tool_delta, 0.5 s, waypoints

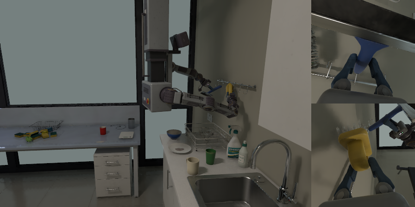R 612 229 1507, 21 -38 90, -97 1 23, 25. L 532 223 1736, 77 64 5, -7 2 100, 28. Base. Camera 1628, 0 20 98, 100 0 0

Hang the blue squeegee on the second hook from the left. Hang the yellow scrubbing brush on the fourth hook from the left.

R502494499499500501476 L509500519501473500472 B500500500
